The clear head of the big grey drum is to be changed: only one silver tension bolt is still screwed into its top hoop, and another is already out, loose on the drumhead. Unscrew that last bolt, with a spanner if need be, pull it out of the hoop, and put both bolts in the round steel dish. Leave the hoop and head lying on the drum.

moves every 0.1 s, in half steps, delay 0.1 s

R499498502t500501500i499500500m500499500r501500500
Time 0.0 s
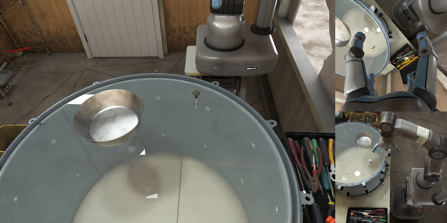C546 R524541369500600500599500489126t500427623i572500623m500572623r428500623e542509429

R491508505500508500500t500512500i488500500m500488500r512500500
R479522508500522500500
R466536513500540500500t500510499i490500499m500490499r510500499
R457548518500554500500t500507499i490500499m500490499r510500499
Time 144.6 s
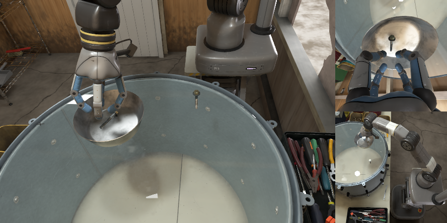C546 R464582333480594472519476405032t500477623i522500623m500523623r478500623e516530404

R570474515
R592488518503500499500
R611496520509500495500
R618500521513500490500i501500500
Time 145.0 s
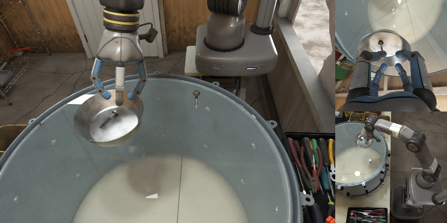C546 R478576336480594473519476405032t500477623i522500623m500523623r478500623e525521410

R609502519519500486500
R596500515523500482500
R580500513524500480500
R561500511523500482500
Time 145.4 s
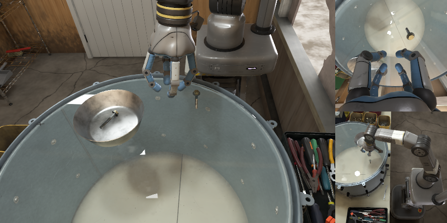C546 R502576340488598485517488402032t500477623i522500623m500523623r478500623e534517412

R543500508517500486500
R528500506511500490500
R515500505507500494500
R507498505
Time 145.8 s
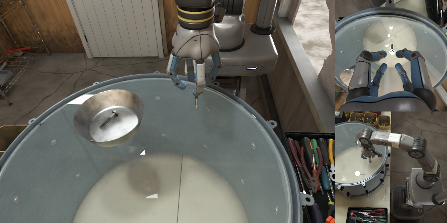C546 R513577342498600499516499401032t500478623i523500623m500523623r478500623e535519408

hold
hold
hold
R497508501t500501500m500498499r501500500
R496518500t500507498i491500497m500489496r510500497
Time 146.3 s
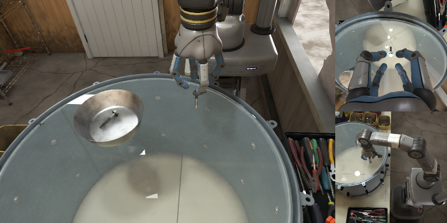C546 R514577342499600500516500401032t500478623i523500623m500523623r478500623e535519407

R497524501t500503500i497500500m500497500r502500500
R497528503t500507497i491500496m500490496r509500496
R498528504t500498501i503500501m500502501r498500501
R498524504t500498501i502500502m500503502
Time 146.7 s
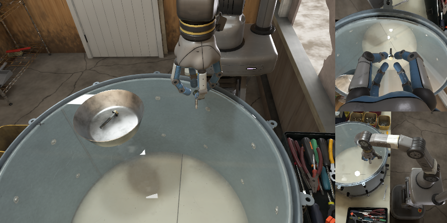C546 R513582342499600500516500401020t500482622i517500621m500516622r483500622e534520407

R499516502
R499510502m500503501
hold
R498500504
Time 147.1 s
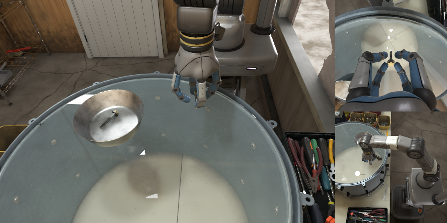C546 R513587342499600500516500401025t500481623i520500623m500519623r481500623e534520406

hold
R499498502
hold
hold
Rt500505500i495500500m500494500r505500501
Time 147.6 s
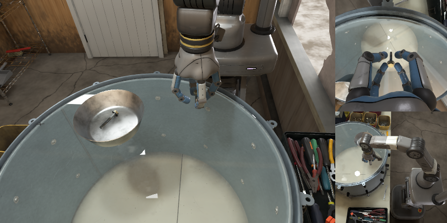C546 R513587342499600500516500401025t500481623i520500623m500520623r481500623e534520406

Rt500510500m500490500r510500501
Rt500505500i494500500m500495500r505500500
Rt500505500i494500500m500494500r506500499
Rt500503500i494500500
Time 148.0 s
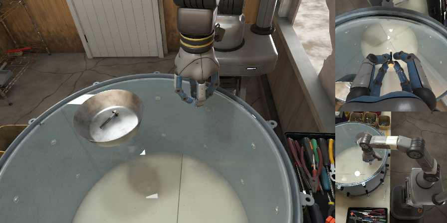C546 R513587342499600500516500401012t500488623i514500624m500513623r487500623e534520406

Rt500504498i495500497m500494497r506500497
Rt500510494i485500491m500485491r516500491
Rt500502499i496500498m500496498r503500499
Rt500504498i493500497m500493497r505500497
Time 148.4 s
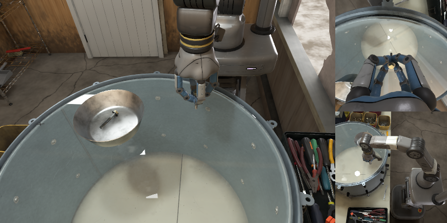C546 R513587342499600500516500401001t500492621i508500621m500507621r493500621e534520406

Rt500509495i485500492m500486492r513500492
Rt500513492i481500488m500481488r518500488
Rt500511493i483500489m500484489r516500490
Rt500510494i485500491m500485491r514500491
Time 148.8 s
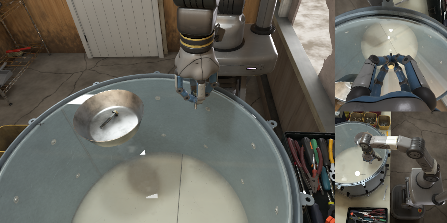C546 R513587342499600500516500401000t500493621i507500621m500506621r494500621e534520406

Rt500509495i486500492m500487492r512500493
R498496504t500508495i487500492
R498488504t500508496m500488493r511500494
R499476502t500507496i488500493m500489494
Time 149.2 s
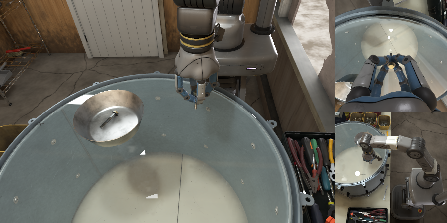C546 R513587342499600500516500401000t500493621i507500622m500506621r493500621e534520406

R499462502497500503500i489500494r510500494
R497452503493500506500t500506496i490500494m500490494r509500494
R485444500487500510500t500506497i491500495m500491495r508500495
R467442495482498512500t500505497m500492495r507500496
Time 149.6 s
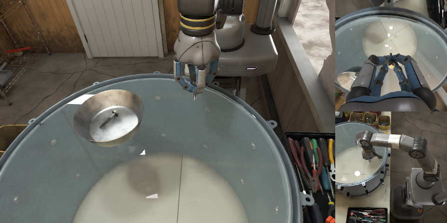C546 R512578342496600496516497401001t500493622i507500622m500507622r493500621e535519408

R440458487482500512500
R419478480481500514500i492499495
R409490478481500514500
R409496478483500514500
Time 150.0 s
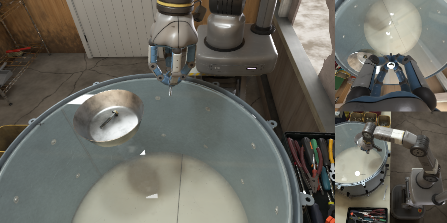C546 R498571338487597482517484403001t500492622i507500622m500507621r493500621e533518411

R408498480486500511500t500506497i490499495r508499496
R411500479490500509500t500507496i490499494m500491495r509499495
R419510480493500506500
R431522483
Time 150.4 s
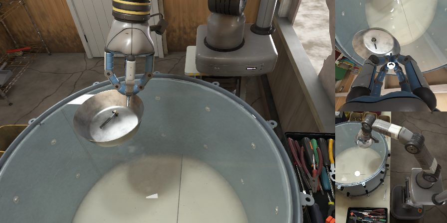C546 R479571332480594473519477405001t500493622i507500622m500507621r493500621e525523407

R453530488
R474536495
R489532500
R497524503t500506497i491499495r508499495
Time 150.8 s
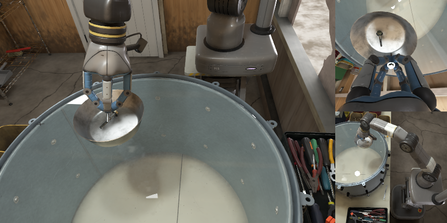C546 R469579329480594473519476405001t500493622i507500621m500507622r493500621e518530402

R499510502
hold
hold
hold
R501500503t500505497i492499496m499492496r507499496
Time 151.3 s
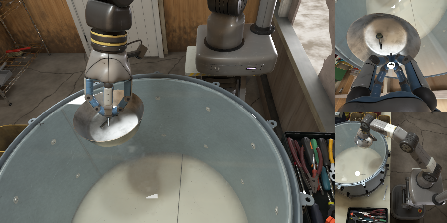C546 R469581329479594473519476405001t500493622i507500622m500507622r493500621e518530402

R500504504i492499496r507499497
R501508503i492499496r507499497
R499508502i492499495m499493496r507499496
R499508502i492499496m499493496r507499496
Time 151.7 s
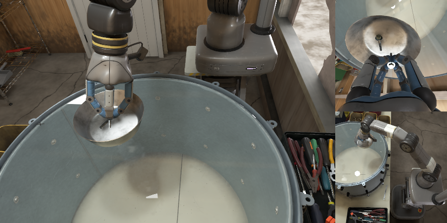C546 R469583329479594473519476405001t500493622i507500622m500507622r493500622e518530402

R499508502i493499496m499493496r506499496
R501508503t500504498i493499497m499494497r506499497
R500508504i493499496m499494497r505499497
R501508503i493499496m499494497r506499497
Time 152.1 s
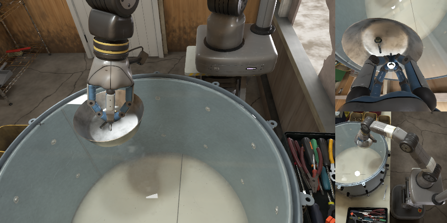C546 R469585329479594473519476405001t500492622i508500622m500507622r493500621e518530402

R501508503i493499496m499494497r505499497
R501508503i494499497m499494497r505499498
R499508502i494499497m499494497r505499498
R499498502i494499497m499495497r505499498
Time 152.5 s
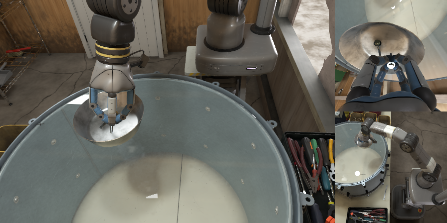C546 R469587329479594472519476405001t500492622i507500622m500507622r493500622e518530402

R499496502i494499497m499495497r505499497
hold
hold
hold
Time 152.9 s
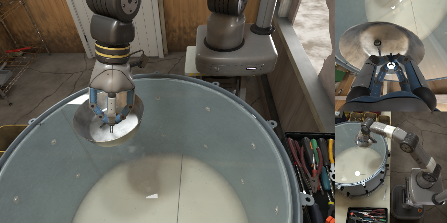C546 R469587329479594473519476405001t500492622i507500622m500507622r493500622e518530402

hold
Rt500503499i496499498m499496498r504499498
Rt500501499i498500499m500499499r501500499
Rt500499500i501500500m500501500r499500500
Rt500497500i503500500m500503500r497500500
Rt500495500i505500500m500505500r495500500
Rt500488501i513500501m500512501r488500501
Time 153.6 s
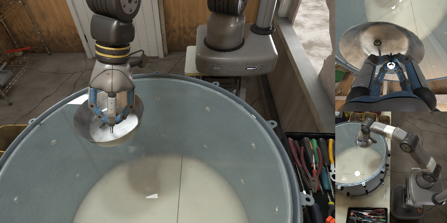C546 R469587329479594473519476405006t500490622i509500622m500509622r491500622e518530402

Rm500511501
hold
Rt500497500
hold
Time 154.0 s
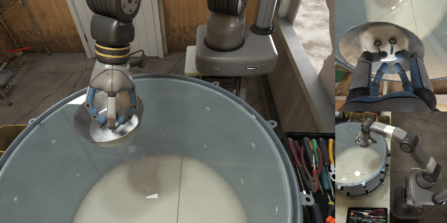C546 R469587329479594473519476405027t500479623i521500623m500520623r480500623e518530402

Rm500501500r499500500
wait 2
R499494502
R499488502
R500482504
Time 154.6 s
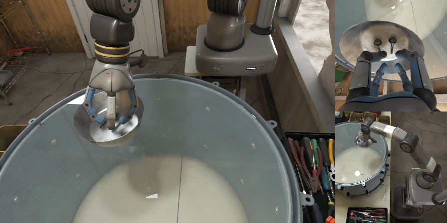C546 R469586329479594472519476405029t500479623i522500623m500521623r479500623e518530402

R502476505
R505464509
R507452514
R513440521
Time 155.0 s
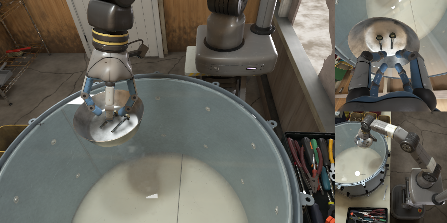C546 R470580330479594472519476405029t500478623i522500623m500521623r479500623e519529403

R520432530
R529430543503500497500
R537434555509500493500
R538446558514500489500
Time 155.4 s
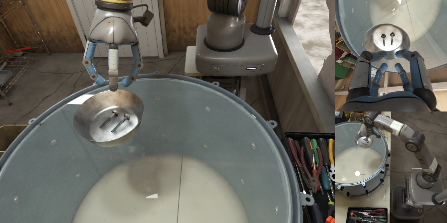C546 R475566338481595474519478404029t500478623i522500623m500521623r479500623e522523408

R535458555517500486500
R528468545520500485500
R523474536519500486500
R517482527516500489500
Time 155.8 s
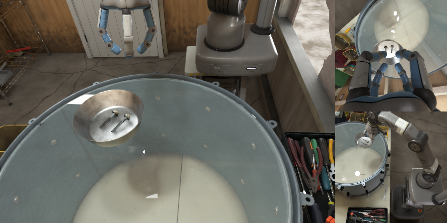C546 R482557349490599486517488402029t500478623i522500623m500521623r479500623e524520411

R511488520512500492500
R506494511507500494500
hold
hold
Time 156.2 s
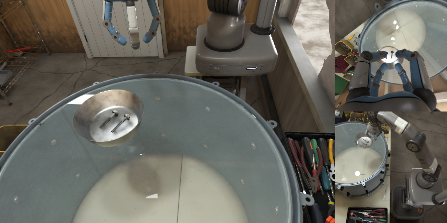C546 R485555352495600494517495402029t500478623i522500623m500521623r479500623e523522409

hold
hold
hold
hold
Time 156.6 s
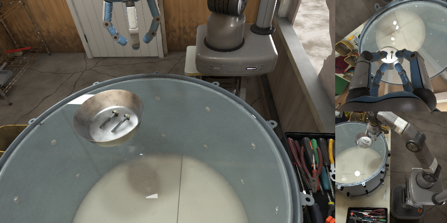C546 R485555352495600494517495402029t500478623i522500623m500521623r479500623e522523409

hold
hold
hold
hold
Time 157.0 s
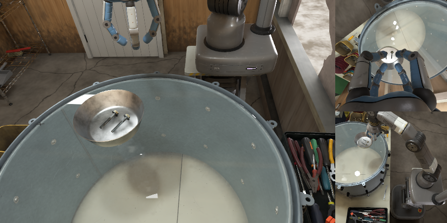C546 R485555352495600494517495402029t500478623i522500623m500521623r479500623e522523409

done
